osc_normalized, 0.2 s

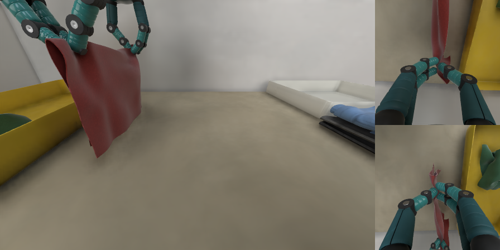R 372 141 169, 0 0 -100, -1 100 0, 0, tips 0 -8 145, 12 4 147, -12 3 147. L 579 140 167, 0 -1 -100, 0 100 -1, 0, tips 0 9 146, 12 -6 147, -12 -7 147. Base. Head 0 29. Camera 186 0 155, 88 0 -48, 0 -100 0

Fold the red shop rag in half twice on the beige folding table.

[-0.002, 0.020, 0.009, 0.000, 0.000, 0.000, 1.00, 0.000, 0.000, 0.000, 0.000, 0.000, 0.000, 0.000, 0.000, 0.000, -0.001, 0.020, 0.014, 0.000, 0.000, 0.000, 1.00, 0.000, 0.000, 0.000, 0.000, 0.000, 0.000, 0.000, 0.000, 0.000, 0.000, 0.000, 0.000, 0.000, 0.000]
